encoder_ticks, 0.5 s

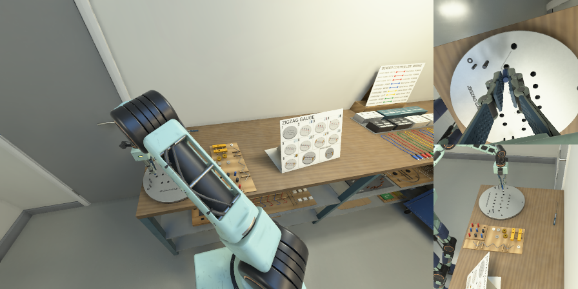R joints -43 50 -12 76 11 55 119, 519 347 79, 0 -1 -100, 100 -1 0, 10. Torso joints 441. Base. Camera 1 119 693, 71 -15 -69, -20 -98 0
1557,2619,1907,2914,2171,2675,3407,10,441,0,0,2048

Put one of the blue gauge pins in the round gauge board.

1558,2637,1911,2917,2177,2648,3405,0,441,0,0,2048
